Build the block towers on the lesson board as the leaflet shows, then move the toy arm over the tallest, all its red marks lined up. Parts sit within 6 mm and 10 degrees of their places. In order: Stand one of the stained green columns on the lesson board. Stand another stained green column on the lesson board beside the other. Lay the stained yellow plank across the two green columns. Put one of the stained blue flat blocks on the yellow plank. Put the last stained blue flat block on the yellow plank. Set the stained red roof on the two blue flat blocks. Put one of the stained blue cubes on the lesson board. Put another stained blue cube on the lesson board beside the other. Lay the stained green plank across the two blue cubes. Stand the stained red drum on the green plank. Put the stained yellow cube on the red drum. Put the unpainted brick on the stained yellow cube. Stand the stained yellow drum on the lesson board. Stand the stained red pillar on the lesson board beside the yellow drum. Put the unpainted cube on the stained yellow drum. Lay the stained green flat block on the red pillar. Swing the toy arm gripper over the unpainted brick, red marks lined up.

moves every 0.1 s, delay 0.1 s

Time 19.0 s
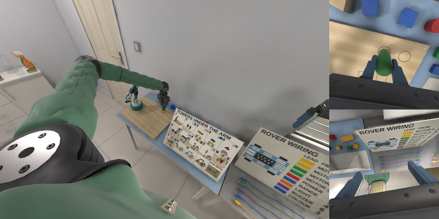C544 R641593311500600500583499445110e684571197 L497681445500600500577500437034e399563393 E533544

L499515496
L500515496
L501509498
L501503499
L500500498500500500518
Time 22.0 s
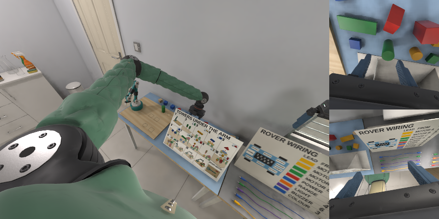C544 R641593311500600500583500445110e683571198 L556677394483597481575500434061e450566402 E533544

hold
L498498500
hold
hold
hold
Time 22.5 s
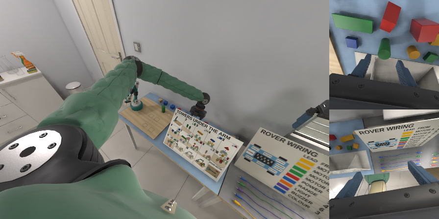C544 R641593311500600500583500445110e684571198 L557677393483597481575500433061e452566402 E533544

hold
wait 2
L498498501501497500500
L498498501502493499500
L499499500503489499500
L499500500504486499500e502500500
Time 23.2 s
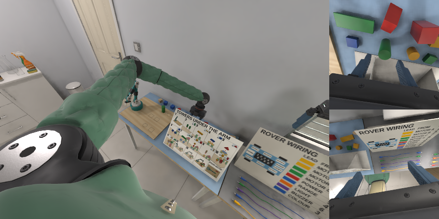C544 R641593311500600500583500445110e684571197 L557677393484597481578501437061e451566402 E533544

L500500500505484498500
L500499500506483498500
L499500499505483498500
L499500500505483498500
L498500499505484498500
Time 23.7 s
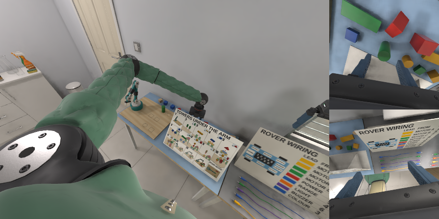C544 R641593311500600500583500445110e684571198 L557677394492599487593503463061e448565402 E533544

L498500499506484498500e501500500
L498500500506483498500
L499499500505483498500
L499499500504485498500
L499501500504487499500
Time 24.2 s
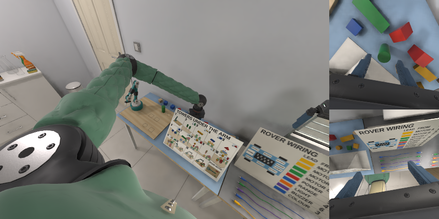C544 R641593311500600500583500445110e684571198 L557678394498600495600502494061e445564402 E533544

L499507500503490499500
L499513500502494499500e509510499
L498520500e512513499
L499523499e513514499
L499520499e511514499
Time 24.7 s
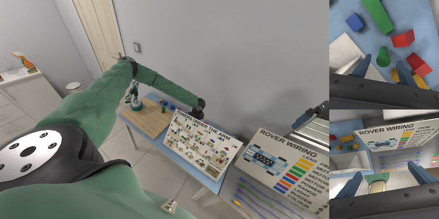C544 R641594311500600500583500445110e684571197 L557685394500600500600500510061e446567402 E533544

L499511500e509510499
L498505500e506509499
hold
hold
L499498499500500500463
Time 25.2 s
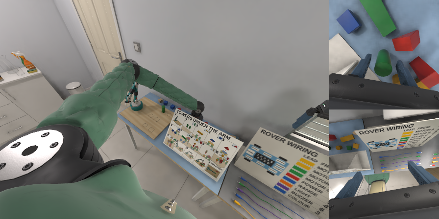C544 R641593311500600500583500445110e684571197 L557691394500600500600500510061e447570402 E533544

hold
hold
L499499500
hold
hold
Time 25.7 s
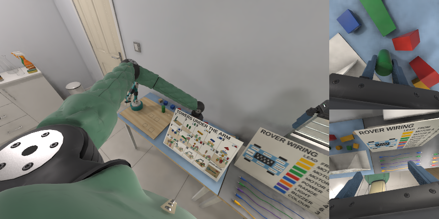C544 R641593311500600500583500445110e684571198 L557690394500600500600500510034e448570402 E533544

L499497500
L499490501
L497480503
L491474509500502500500
L484473517500505500500e488486501
L477477528500509500500e481487500
